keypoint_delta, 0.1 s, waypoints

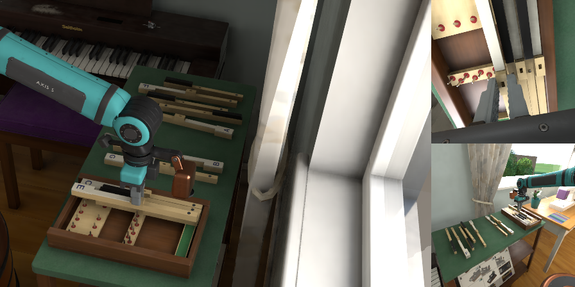R -87 1038 1013, 0 100 0, 21 0 98, 13. Camera 1137, 6 65 76, 100 -9 0

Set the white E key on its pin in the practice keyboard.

R500509501503499511498500487
